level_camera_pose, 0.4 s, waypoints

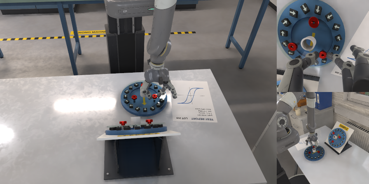R 85 802 832, -1 100 0, 96 1 27, 22, tips 0 -24 176, 30 95 176, 0 21 178, -30 95 176. Base. Camera 1600, 0 69 73, 100 -1 0
R521701458499600500596501527022t500500500i500500500m500500500r500500500 B500500500

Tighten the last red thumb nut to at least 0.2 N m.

R521701458499600500596501527032t500495500m500505500r500501500
